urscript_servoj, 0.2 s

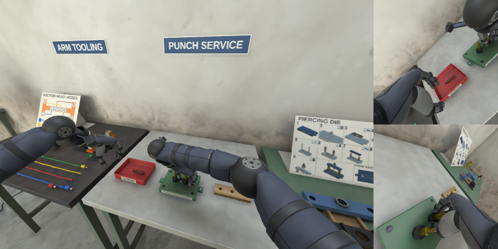R joints 86 -12 -98 53 -113 111 -42, 573 36 48, -1 -1 -100, 24 -97 0, 20, tips 14 30 124, 21 65 125, 3 63 126, -13 59 122, -28 62 109. L joints 68 69 -53 102 80 -71 8, 556 341 164, 0 0 -100, -93 38 0, 40, tips 15 -19 124, 24 -74 125, 6 -75 126, -10 -40 66, -21 -39 60. Torso joints 658. Base. Camera 141 6 549, 89 5 -46, 6 -100 0
servoj([1.5024, -0.2141, -1.7030, 0.9182, -1.9667, 1.9437, -0.7310]) # right
rq_move(203) # right
set_thumb([0.014, 0.030, 0.124]) # right
set_index([0.021, 0.065, 0.125]) # right
set_middle([0.003, 0.063, 0.126]) # right
set_ring([-0.013, 0.059, 0.122]) # right
set_little([-0.028, 0.062, 0.109]) # right
servoj([1.1831, 1.1963, -0.9243, 1.7855, 1.3959, -1.2389, 0.1467]) # left
rq_move(149) # left
set_thumb([0.015, -0.019, 0.124]) # left
set_index([0.024, -0.074, 0.125]) # left
set_middle([0.006, -0.075, 0.126]) # left
set_ring([-0.010, -0.040, 0.066]) # left
set_little([-0.021, -0.039, 0.060]) # left
set_torso([0.658])
set_base([0.000, 0.000, 0.0000])

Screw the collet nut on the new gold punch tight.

servoj([1.5189, -0.1663, -1.7190, 1.0242, -1.9875, 1.8975, -0.7975]) # right
rq_move(239) # right
set_thumb([0.015, 0.031, 0.124]) # right
set_middle([0.003, 0.063, 0.125]) # right
servoj([1.1833, 1.1955, -0.9246, 1.7860, 1.3948, -1.2394, 0.1479]) # left
rq_move(150) # left
set_thumb([0.015, -0.020, 0.124]) # left
set_middle([0.006, -0.074, 0.126]) # left
set_ring([-0.010, -0.041, 0.065]) # left
set_little([-0.021, -0.039, 0.059]) # left
set_base([0.000, 0.000, -0.0002])
